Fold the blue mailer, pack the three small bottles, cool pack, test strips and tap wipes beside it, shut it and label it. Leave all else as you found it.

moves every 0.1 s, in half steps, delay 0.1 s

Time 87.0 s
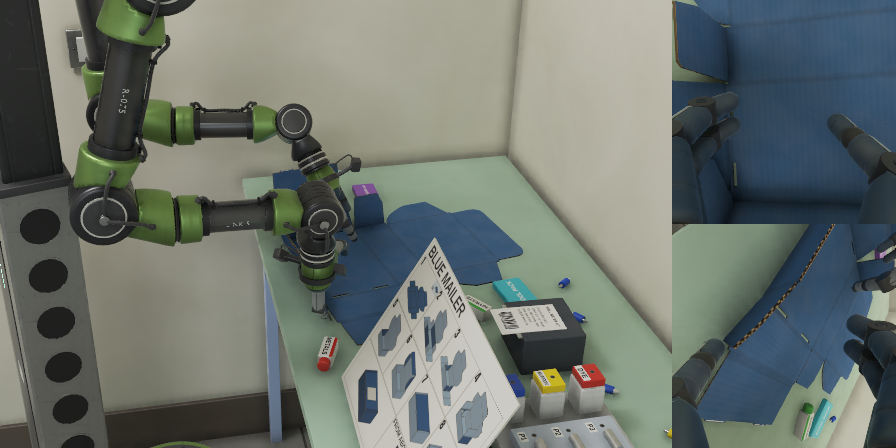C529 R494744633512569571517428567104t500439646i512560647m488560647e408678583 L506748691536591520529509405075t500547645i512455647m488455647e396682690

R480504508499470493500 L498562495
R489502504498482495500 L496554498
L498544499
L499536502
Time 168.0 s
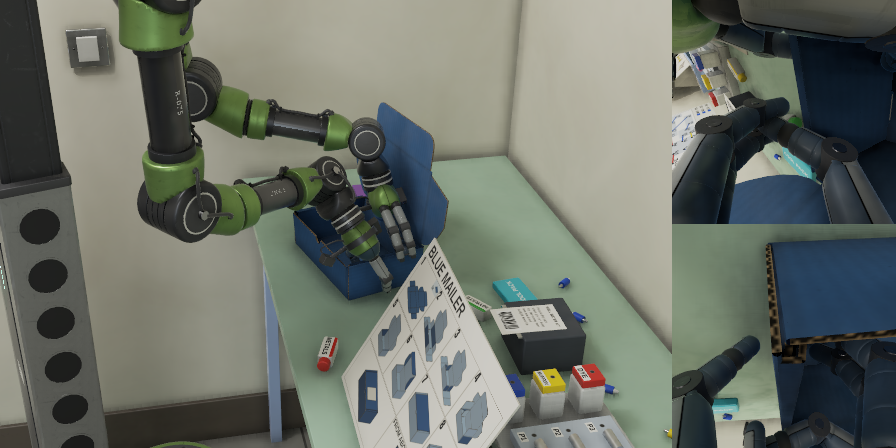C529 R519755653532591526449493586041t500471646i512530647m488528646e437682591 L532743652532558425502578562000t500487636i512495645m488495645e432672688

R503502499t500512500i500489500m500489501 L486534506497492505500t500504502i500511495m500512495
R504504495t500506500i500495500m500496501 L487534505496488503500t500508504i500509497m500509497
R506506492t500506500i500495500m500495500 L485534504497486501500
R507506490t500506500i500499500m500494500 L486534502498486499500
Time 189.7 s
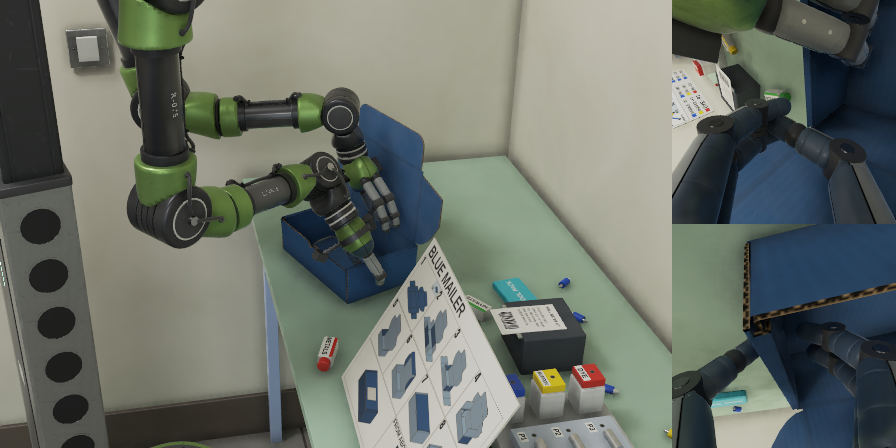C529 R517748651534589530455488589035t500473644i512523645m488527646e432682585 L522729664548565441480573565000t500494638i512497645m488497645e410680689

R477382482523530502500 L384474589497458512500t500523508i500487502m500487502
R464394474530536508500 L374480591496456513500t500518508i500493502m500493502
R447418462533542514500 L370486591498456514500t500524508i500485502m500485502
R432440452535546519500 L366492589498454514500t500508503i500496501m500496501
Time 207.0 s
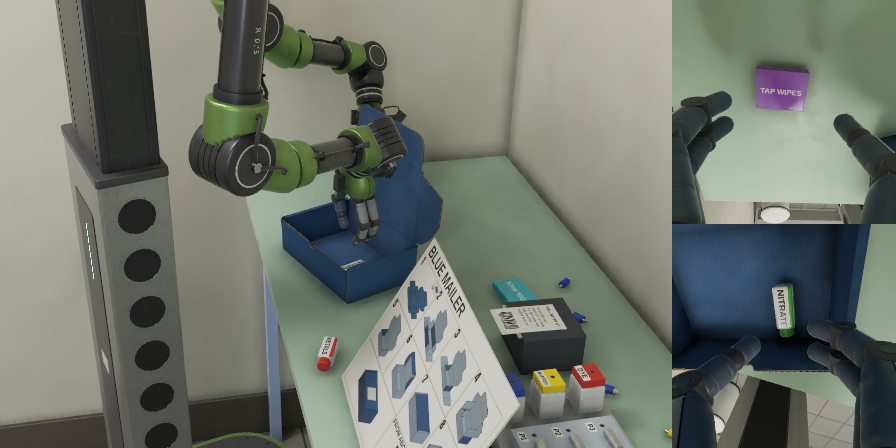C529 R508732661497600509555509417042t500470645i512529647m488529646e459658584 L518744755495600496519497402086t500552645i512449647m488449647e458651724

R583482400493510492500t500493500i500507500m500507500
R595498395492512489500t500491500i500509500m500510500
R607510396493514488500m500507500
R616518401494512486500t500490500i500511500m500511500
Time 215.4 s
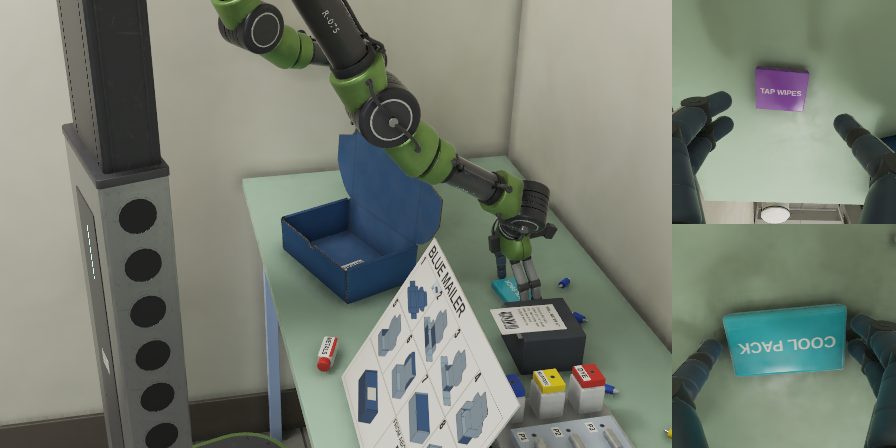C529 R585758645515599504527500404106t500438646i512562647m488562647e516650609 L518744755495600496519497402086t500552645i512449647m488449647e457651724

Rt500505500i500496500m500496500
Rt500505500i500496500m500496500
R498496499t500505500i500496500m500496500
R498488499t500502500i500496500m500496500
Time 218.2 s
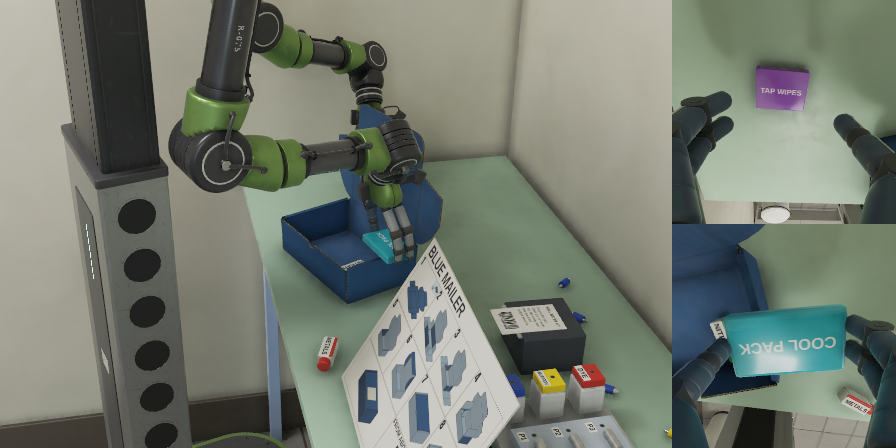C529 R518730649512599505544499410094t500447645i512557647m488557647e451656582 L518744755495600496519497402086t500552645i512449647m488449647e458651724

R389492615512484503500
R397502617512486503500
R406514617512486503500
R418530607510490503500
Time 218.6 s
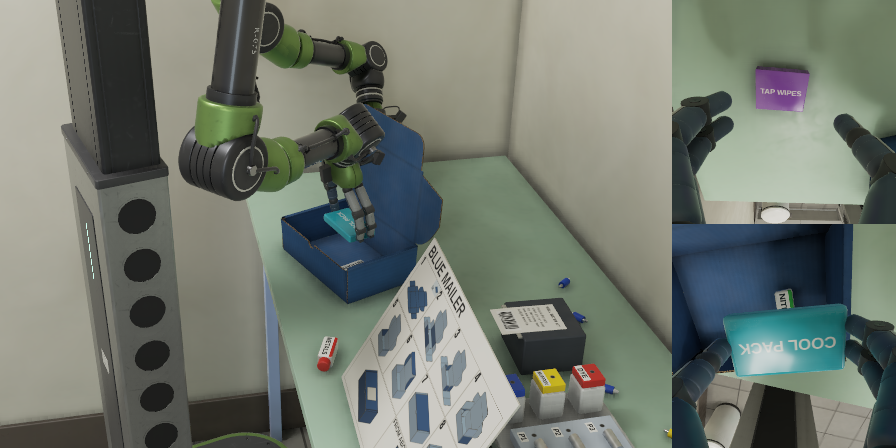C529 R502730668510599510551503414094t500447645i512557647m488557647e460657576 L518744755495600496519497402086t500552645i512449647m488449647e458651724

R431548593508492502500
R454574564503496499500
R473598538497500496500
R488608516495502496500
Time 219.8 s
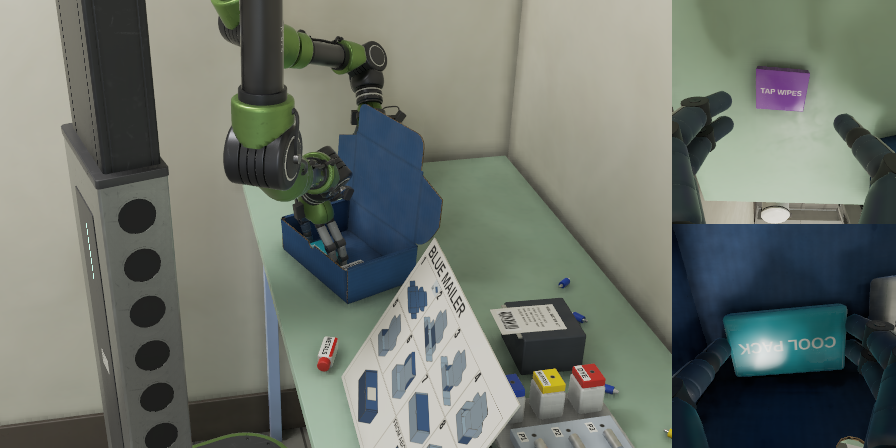C529 R493757681512599509552502415096t500445645i512558647m488558647e471660589 L518745755495600496519497402086t500552645i512449647m488449647e458651724

R499498497t500497500i500503500m500503500
Rt500497500i500504500m500504500
Rt500493500i500504500m500504500
Rt500495500i500501500m500501500
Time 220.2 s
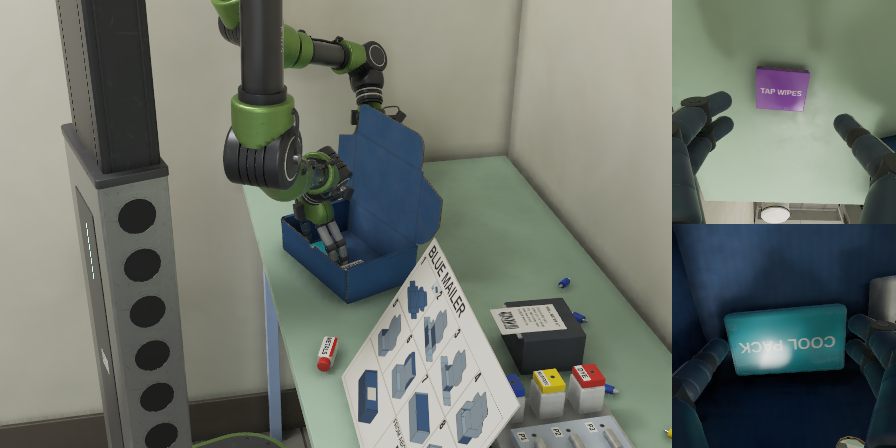C529 R493757680512599509552502415105t500441645i512562647m488563647e471660589 L518745755495600496519497402086t500552645i512449647m488449647e458651724

Ri500498500m500498500
R499498497498500499500i500498500m500498500
R499492497
R498472499500498500500
R498448499500496500500
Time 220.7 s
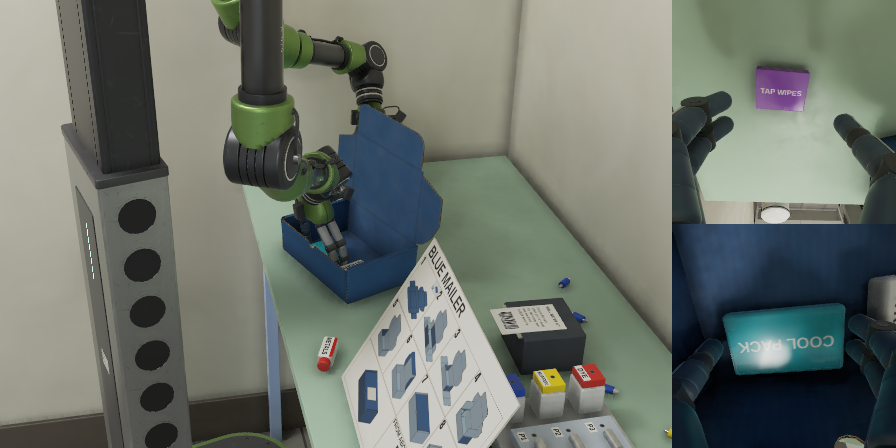C529 R493757680513599509552501415106t500438645i512561647m488561647e470660589 L518745755495600496519497402086t500552645i512449647m488449647e458651724

R500420500502492501500
R501400498502490501500
R501392494502484501500
R499394488500482500500t500504500i500496500m500496500
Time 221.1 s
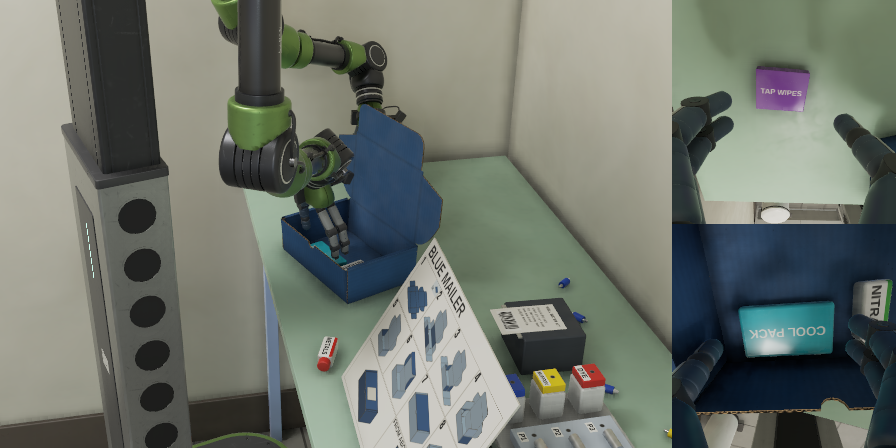C529 R493744681512599510556502417106t500438645i512561647m488561647e468659583 L518745755495600496519497402086t500552645i512449647m488449647e458651724

R499410464495478497500t500505501i500497501m500497501
R502432436487476496500t500513501i500491501m500491501
R502456403478474496500t500505500i500496500m500496500
R502476381472474498500t500503499i500494499m500494499
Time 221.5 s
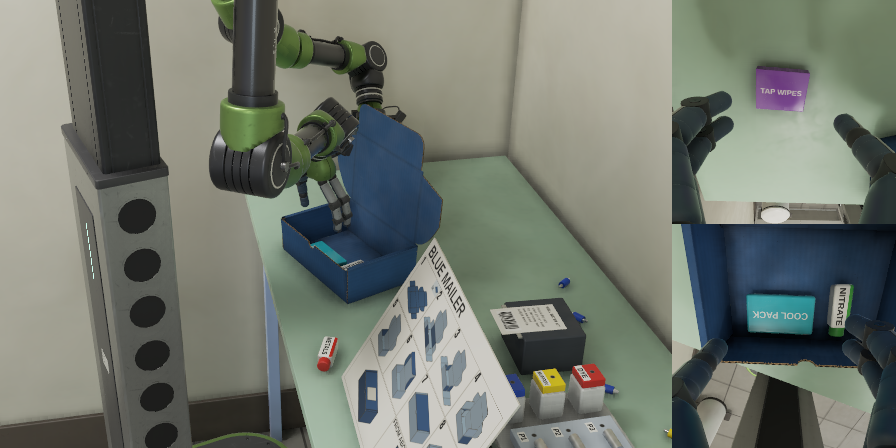C529 R493730674512599508565499424092t500446646i512555648m488555648e465658577 L518745755495600496519497402086t500552645i512449647m488449647e458651724

R504494362468472498500t500502499i500498499m500498499
R504508349465472499500t500504500i500497500m500496500
R504518338464472501500t500505500i500495500m500495500
R503526333463472502500t500505500i500491500m500491500
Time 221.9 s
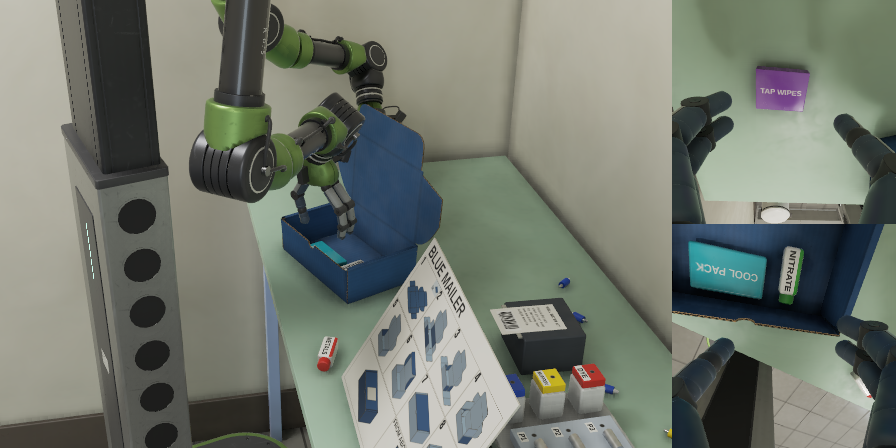C529 R494729652513599493576486437085t500449645i512551647m488551647e457655570 L518744755495600496519497402086t500552645i512449647m488449647e458651724

R503532333463472502500t500505500i500496500m500496500
R500538334462474504500t500505500i500495500m500495500
R499542340462474506500t500505500i500495500m500495500
R496546347463474507500t500505500i500491500m500491500
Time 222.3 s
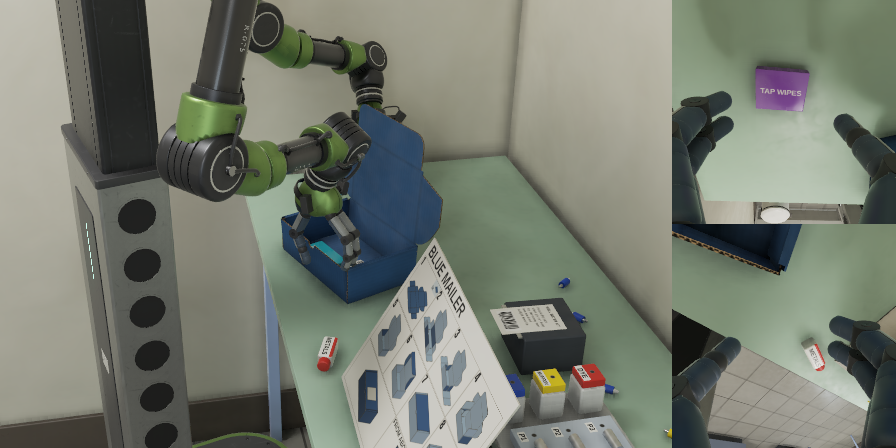C529 R495734625513596477585477453072t500455645i512545647m488544647e446652569 L518744755495600496519497402086t500552645i512449647m488449647e458651724

R494546355464476510500t500505500i500495500m500495500
R492542370466478510500t500505500i500495500m500495500
R491530407474484508500t500505500i500495500m500496500
R494518448t500504500i500496500
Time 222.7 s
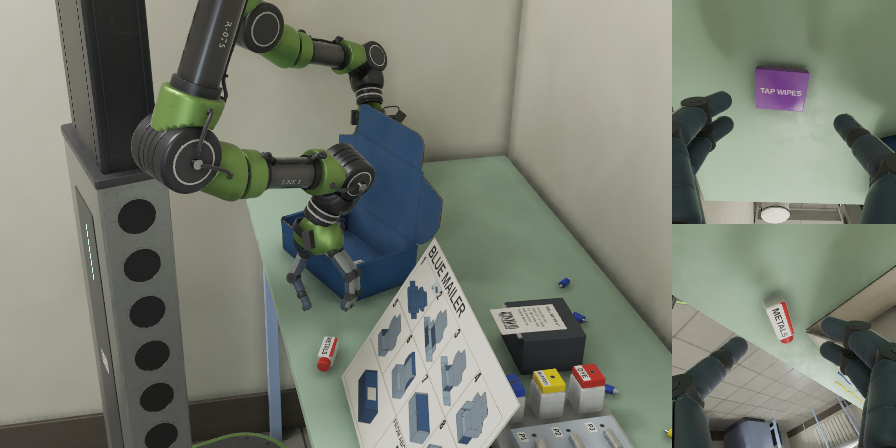C529 R495741603513591461591474469059t500461645i512538647m488538647e439651574 L518744755495600496519497402086t500552645i512449647m488449647e458651724

Rt500512498i500490499m500490499
Rt500504499i500497499m500497499
Rt500499500i500501500m500501500
Rt500495501
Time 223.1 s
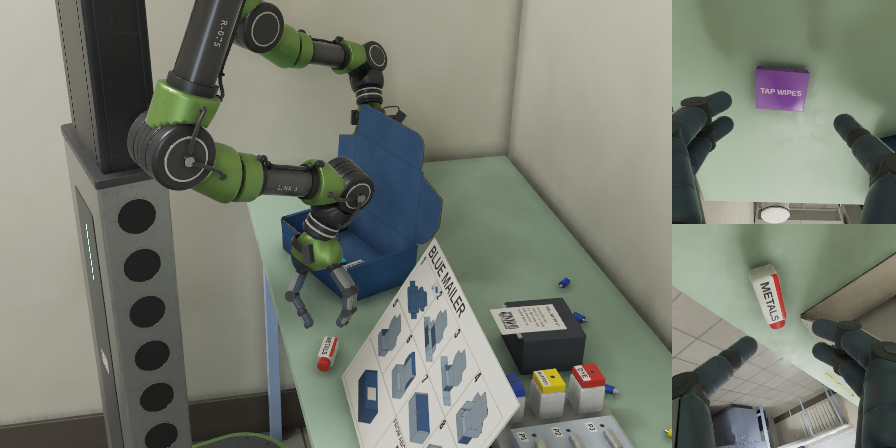C529 R494742598513589457592474473044t500470644i512531646m488531646e439651574 L518744755495600496519497402086t500552645i512449647m488449647e458651724

hold
Rm500501500
R501502498
hold
hold
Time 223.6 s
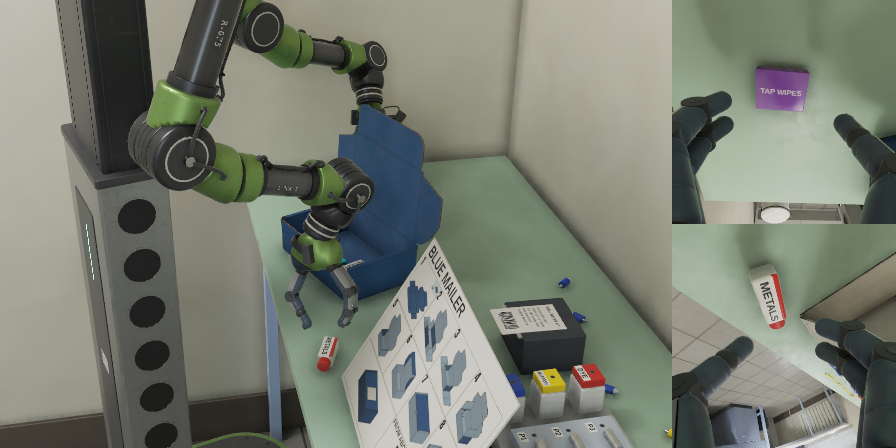C529 R494742598513589457592473473052t500465645i512534647m488534646e439651575 L518744755495600496519497402086t500552645i512449647m488449647e458651724

hold
R501528494506494514500
R502556487510488529500
R504572487518486537500
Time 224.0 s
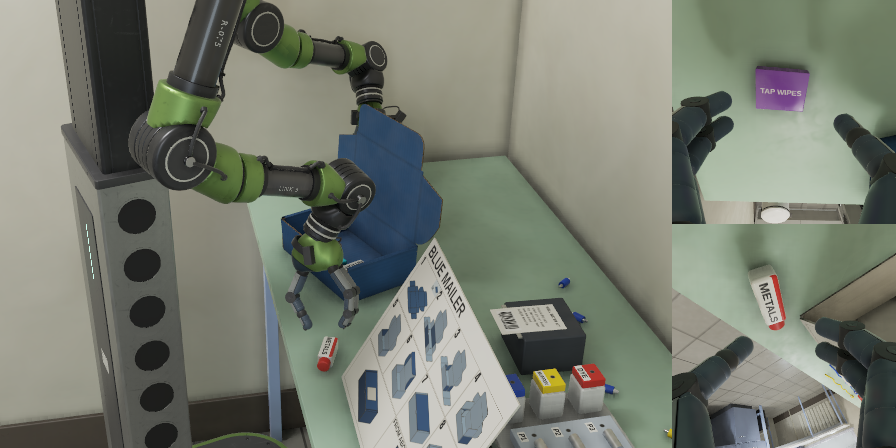C529 R494745598510590458594477474052t500465645i512534647m488534646e440652579 L518744755495600496519497402086t500552645i512449647m488449647e458651724

R504570491522488537500t500504500i500496500m500496500
R503554495520492527500t500505500i500495500m500495500
R502538496t500505500i500495500m500495500
R499522497505498507500t500505500i500495500m500495500
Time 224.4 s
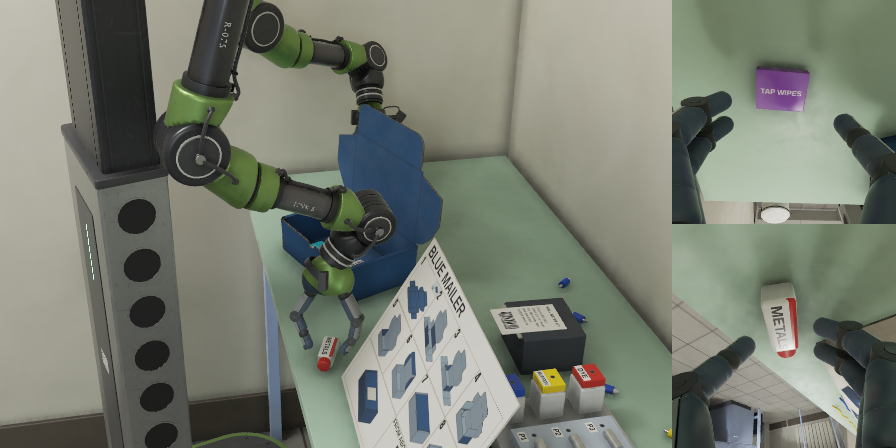C529 R495755597495595468598498479045t500468645i512531647m488531647e446656589 L518745755495600496519497402086t500552645i512449647m488449647e458651724

Rt500505500i500495500m500495500
Rt500505500i500495500m500495500
Rt500505500i500495500m500495500
Rt500505500i500495500m500495500
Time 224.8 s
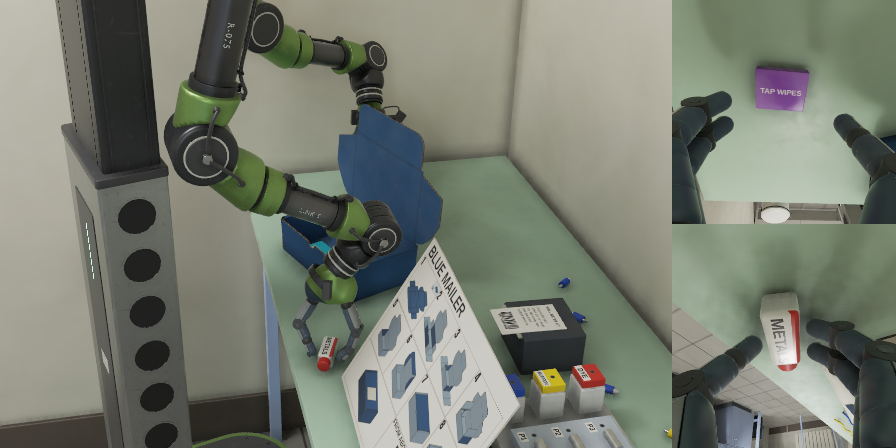C529 R495757597494595470598500479034t500474645i512525647m488526647e447656590 L518744755495600496519497402086t500552645i512449647m488449647e458651724

Rt500505500i500495500m500495500
R499500497t500505500i500495500m500495500
R499498497t500505500i500495500m500495500
R498488499499500497500t500499500i500498500m500495500
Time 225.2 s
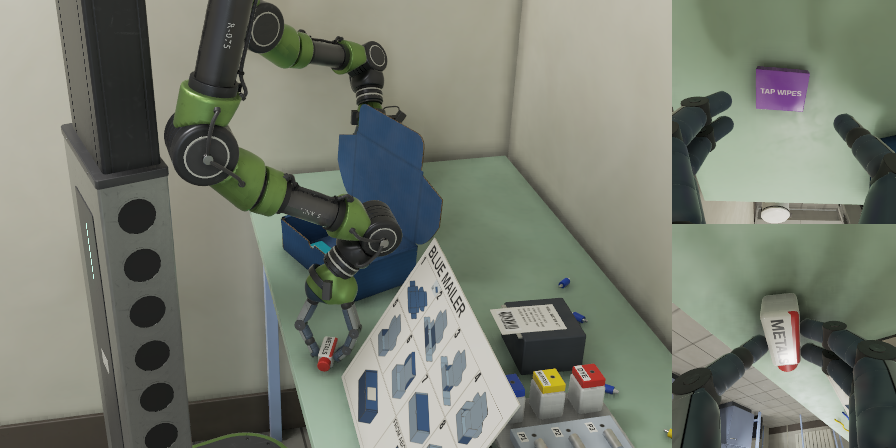C529 R495757597494595470598500479024t500479646i512520647m488520647e447656590 L518745755495600496519497402086t500552645i512449647m488449647e458651724

R498474499495498496500t500509496i500493497m500493497
R496450500491494491500t500520491i500485494m500486494
R496432500486490487500t500528486i500480491m500481491
R498442499488490488500i500480492
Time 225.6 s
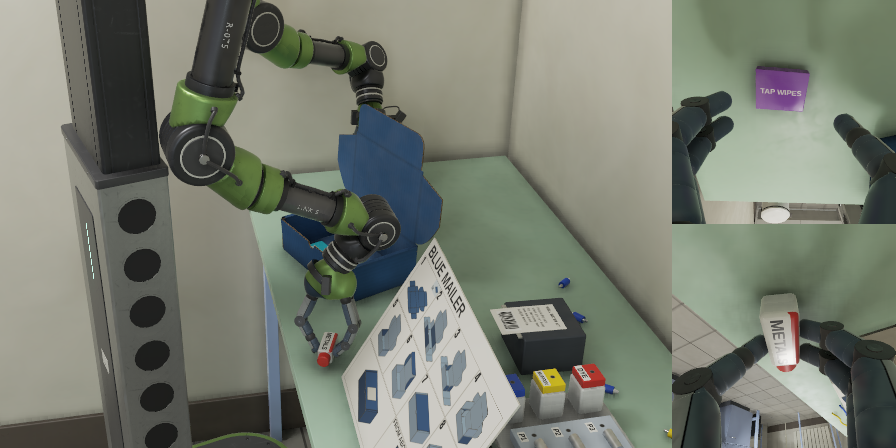C529 R495753597497594467598496481020t500481644i512519646m488519646e443655586 L518745755495600496519497402086t500552645i512449647m488449647e458651724

Rt500525488m500480492
Rt500524489
R498496499
hold
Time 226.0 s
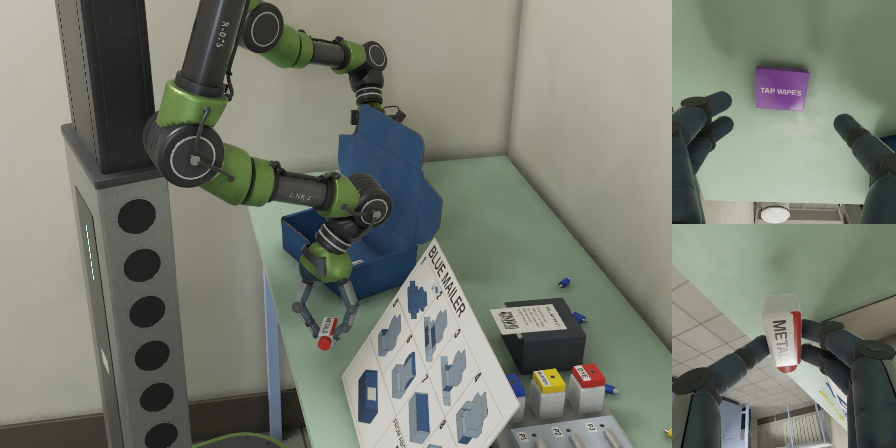C529 R495747597502593463598491485020t500482644i512519646m488519646e441654583 L518744755495600496519497402086t500552645i512449647m488449647e458651724

hold
R501488521504478497500
R504478542507454495500
R508468562511436492500
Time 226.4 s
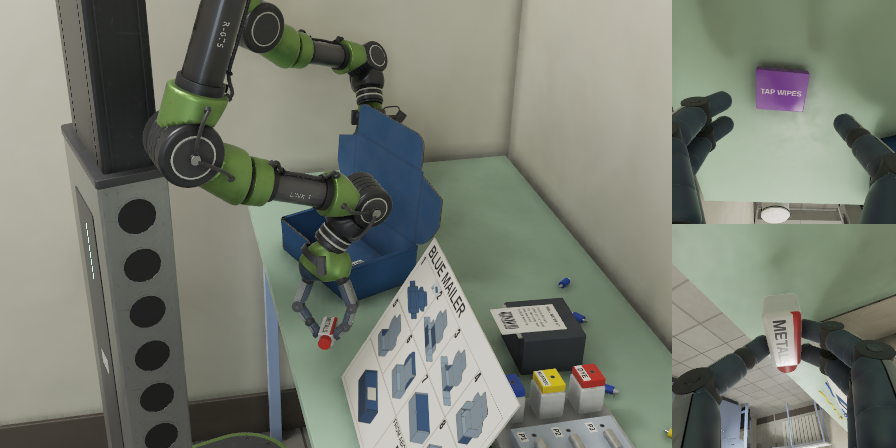C529 R495746598505593463599491490020t500482644i512519646m488519646e442653580 L518745755495600496519497402086t500552645i512449647m488449647e458651724

R509466573511428490500
R510468580513424491500
R509470587513424491500
R511474594513424491500
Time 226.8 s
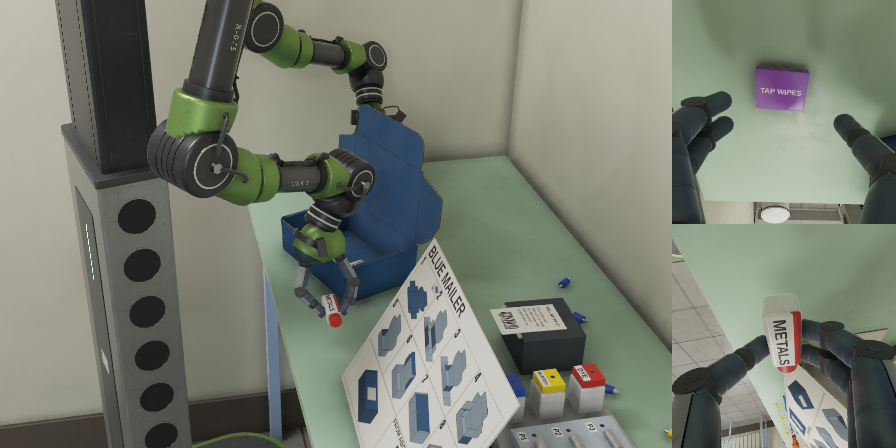C529 R498741610523594475595485528020t500482644i512519646m488519646e450653569 L518744755495600496519497402086t500552645i512449647m488449647e458651724

R512478601511424490500
R513482606511422490500
R515484612509422491500
R515484616506422492500
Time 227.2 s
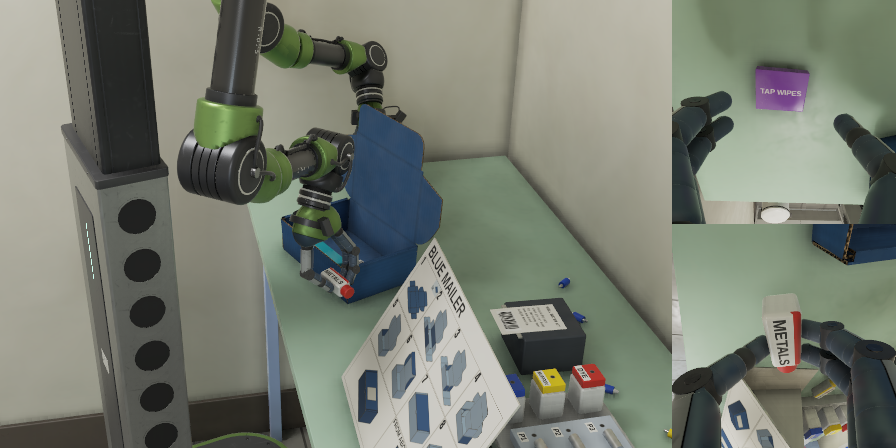C529 R501737627535594493573477564020t500482644i512519646m488519646e461655568 L518744755495600496519497402086t500552645i512449647m488449647e458651724

R517486621506422492500
R518486624502422492500
R519488627498422495500
R518486629494422495500
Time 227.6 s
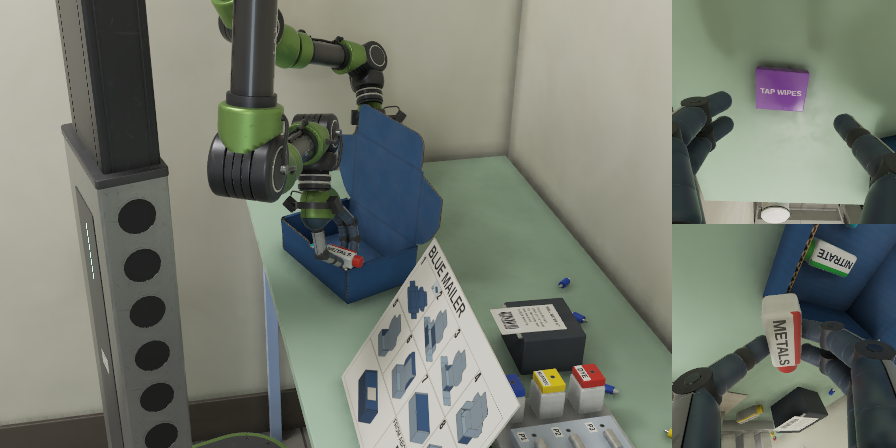C529 R503735645538592510543473586020t500482644i512519646m488519646e467657574 L518744755495600496519497402086t500552645i512449647m488449647e458651724

R516486629489424495500
R512484628487426494500
R509482624483430494500
R506484618479434492500t500523490i500479491
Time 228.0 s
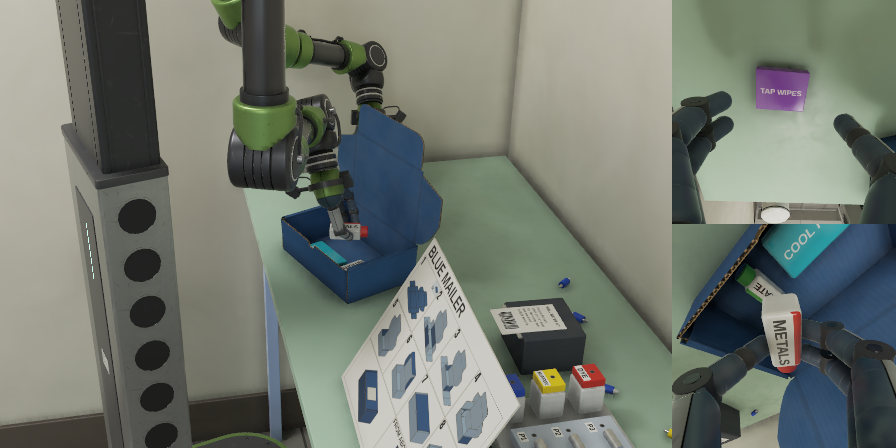C529 R506733666534592521503477597020t500482644i512519646m488519646e472660589 L518745755495600496519497402086t500552645i512449647m488449647e458651724

R505490611477440491500
R502506594477446491500
R501526576478452494500
R501560549481460498500
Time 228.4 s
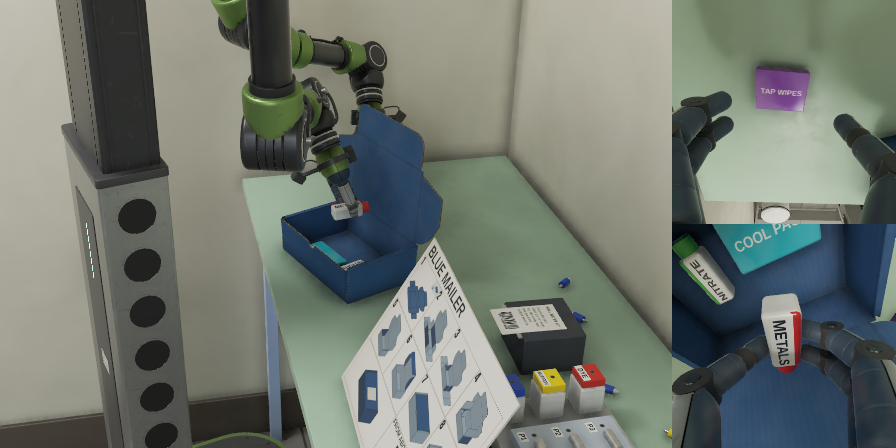C529 R507733687530593520465491593020t500482644i512519646m488519646e475660609 L518745755495600496519497402086t500552645i512449647m488449647e458651724

R500588527485468499500
R498602508490478502500
R497600501495486502500
R499580497
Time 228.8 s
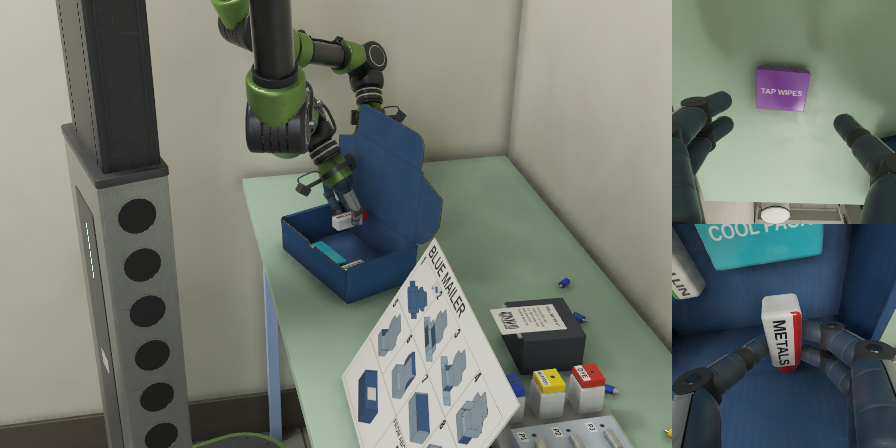C529 R507746692527595517449499586020t500482644i512519646m488519646e476658620 L518745755495600496519497402086t500552645i512449647m488449647e458651724

R499558497
R499534497
R499518497500500500500t500518493i500484494m500484494
Rt500506498i500494498m500494498
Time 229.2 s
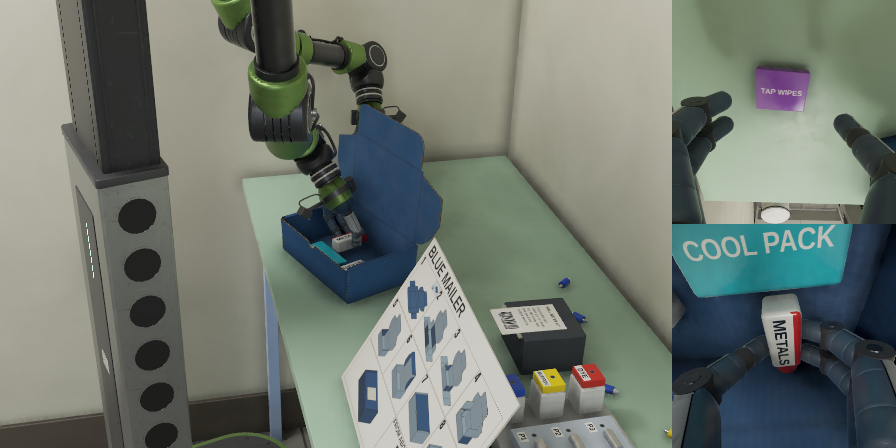C529 R507756692526595517448499585020t500482644i512519646m488519646e476657625 L518745755495600496519497402086t500552645i512449647m488449647e458651724

Rt500499500i500501500m500501500
Rt500498500i500502500m500502500
Rt500497500i500503500m500503500
Rt500497500i500503500m500504500
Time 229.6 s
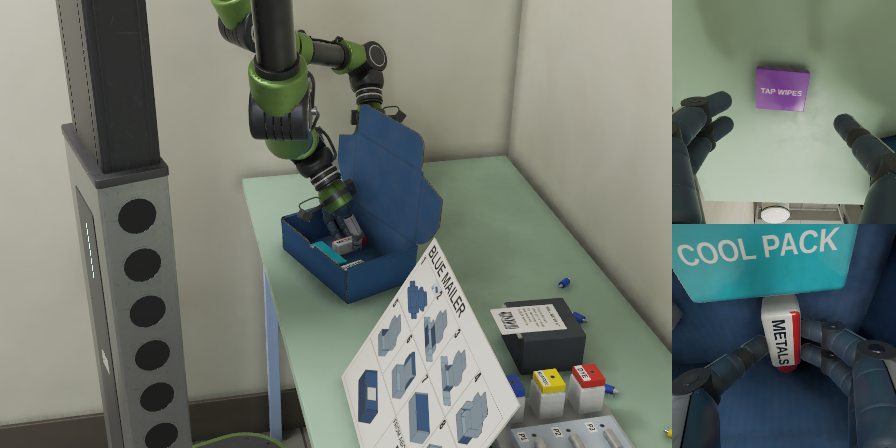C529 R507757692526595516448500585025t500479644i512521646m488521646e476657625 L518745755495600496519497402086t500552645i512449647m488449647e458651724

Ri500503500m500503500
Rt500498500i500503500m500503500
Rt500498501
Rt500497501i500502500
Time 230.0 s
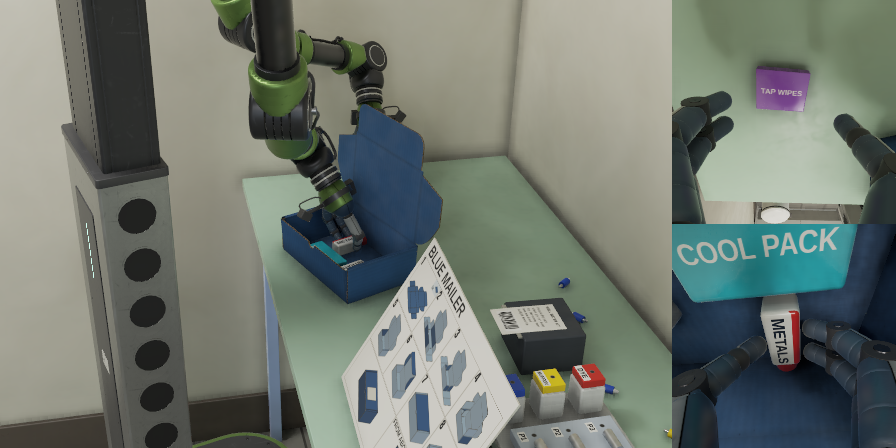C529 R507757692526595516448500585033t500475645i512525647m488525646e476657625 L518745755495600496519497402086t500552645i512449647m488449647e458651724

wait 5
R499498497
hold
hold
R500496496
R500492496
R500472496
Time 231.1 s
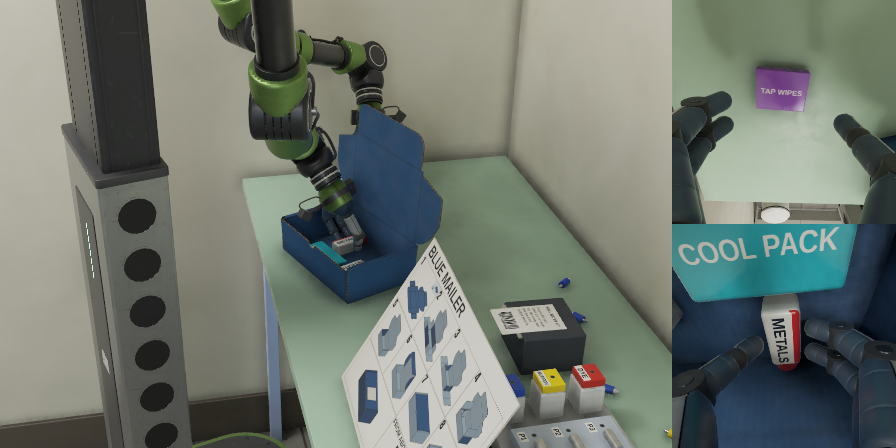C529 R507756692526595517448500585034t500474645i512526647m488525646e476657624 L518745755495600496519497402086t500552645i512449647m488449647e458651724

R499448497501502498500
R498420499503506499500
R498400499504510500500
R500390496508514502500
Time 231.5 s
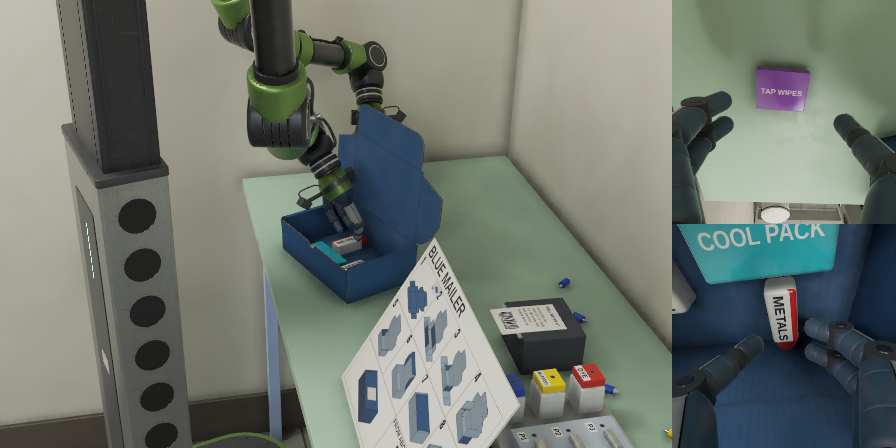C529 R507746692527595517450499586034t500474645i512526647m488525646e475658618 L518745755495600496519497402086t500552645i512449647m488449647e458651724

R504394487512518503500t500499500i500501500m500501500
R515414463514524507500
R528438436515530510500t500498500i500502500m500502500
R543466405514540513500i500501500
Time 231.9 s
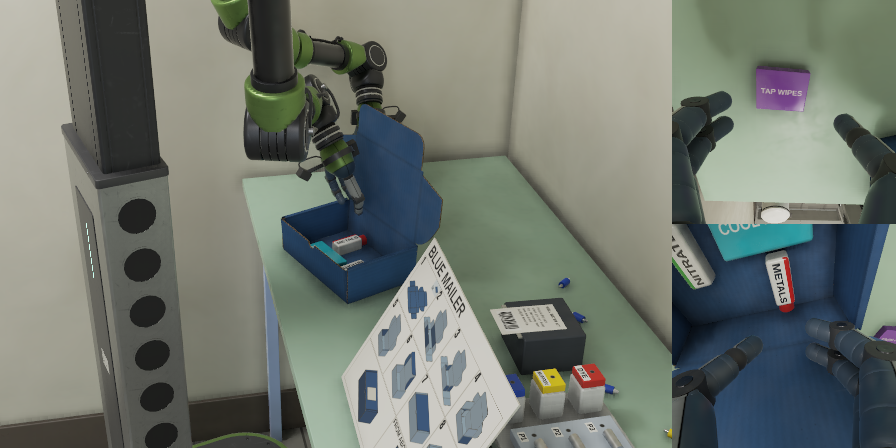C529 R509731688526594520460491591036t500473645i512527647m488526646e475660608 L518745755495600496519497402086t500552645i512449647m488449647e458651724

R552486383513548515500t500498500i500502500m500502500
R558502366513560515500i500501500
R560510356512568517500t500498500i500502500m500502500
R564516349512582517500
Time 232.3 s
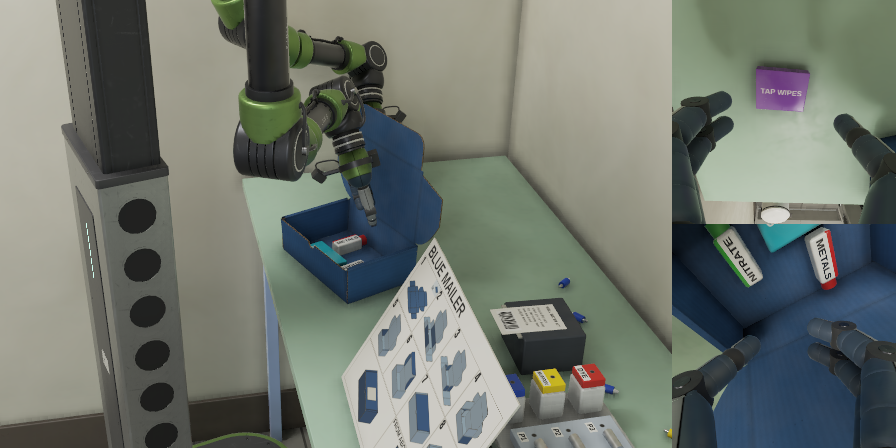C529 R519730668524595520491482598040t500471645i512528647m488528646e472661594 L518744755495600496519497402086t500552645i512449647m488449647e458651724

R565518347513590515500t500498500i500502500m500502500
R570516349513594511500
R574514356510594507500t500498500i500502500m500502500
R581508364507590503500t500499500i500501500
